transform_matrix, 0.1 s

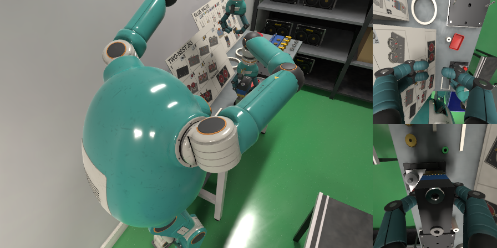R 500 81 933, -1 1 -100, -39 92 1, 32, tips 0 -25 145, 12 24 146, -12 24 146. L 588 263 1111, -2 0 -100, 37 -93 0, 22, tips 0 20 129, 12 -19 130, -12 -19 130. Base. Camera -222 -502 1619, 40 59 -70, 80 -60 -4
right matrix: -0.923 -0.385 -0.008 0.500 -0.386 0.923 0.011 0.081 0.003 0.014 -1.000 0.933; gripper: 0.032; thumb: 0.000 -0.025 0.145; index: 0.012 0.024 0.146; middle: -0.012 0.024 0.146
left matrix: 0.928 0.372 -0.016 0.588 0.372 -0.928 -0.002 0.263 -0.015 -0.004 -1.000 1.111; gripper: 0.022; thumb: 0.000 0.020 0.129; index: 0.012 -0.019 0.130; middle: -0.012 -0.019 0.130
base: 0.000 0.000 0.000

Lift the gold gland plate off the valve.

right matrix: -0.922 -0.386 -0.008 0.500 -0.386 0.922 0.011 0.081 0.003 0.013 -1.000 0.940; gripper: 0.017; thumb: 0.000 0.002 0.134; index: 0.012 0.003 0.139; middle: -0.012 0.003 0.139
left matrix: 0.928 0.372 -0.016 0.587 0.372 -0.928 -0.002 0.263 -0.015 -0.004 -1.000 1.111; index: 0.012 -0.018 0.130; middle: -0.012 -0.018 0.130
